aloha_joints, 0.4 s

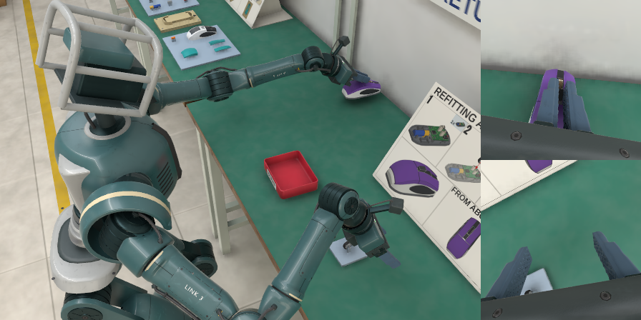R joints 58 44 -38 101 -132 93 36, 585 -285 98, 57 -2 -82, -4 -100 0, 76. L joints 67 31 -40 48 -141 43 12, 782 380 81, 86 6 -51, 7 -100 0, 8. Torso joints 255. Base. Camera 210 -899 978, 9 74 -67, 98 -17 -6
[1.167, 0.533, -0.695, 0.846, -2.468, 0.759, 0.218, 0.07, 1.019, 0.774, -0.666, 1.755, -2.311, 1.622, 0.627, 0.69, 0.255, 0.000, 0.000, 0.000]

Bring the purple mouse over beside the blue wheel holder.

[1.210, 0.540, -0.694, 0.862, -2.459, 0.812, 0.214, 0.00, 1.018, 0.774, -0.666, 1.755, -2.311, 1.622, 0.627, 0.69, 0.255, 0.000, 0.000, 0.000]
